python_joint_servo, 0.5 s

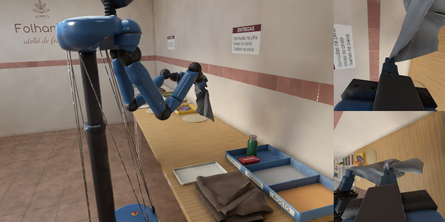R joints -14 22 118 21 -100 29, 582 -9 410, 49 49 -72, 8 -85 -52, 3. L joints -2 3 132 11 -64 -101, 595 155 441, 93 -21 -31, -29 12 -95, 2. Torso joints 808. Base. Camera -116 -1397 720, 29 92 -28, 95 -31 -4
right.servo_j([-0.244, 0.391, 2.056, 0.369, -1.745, 0.508])
right.gripper.move(0.003)
left.servo_j([-0.044, 0.059, 2.298, 0.194, -1.114, -1.770])
left.gripper.move(0.002)
torso.move(0.808)
base.move(0.000, 0.000, 0.000)

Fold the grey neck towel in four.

right.servo_j([-0.250, 0.345, 2.092, 0.351, -1.670, 0.385])
right.gripper.move(0.006)
left.servo_j([-0.154, 0.152, 2.317, -0.048, -1.206, -1.959])
left.gripper.move(0.000)
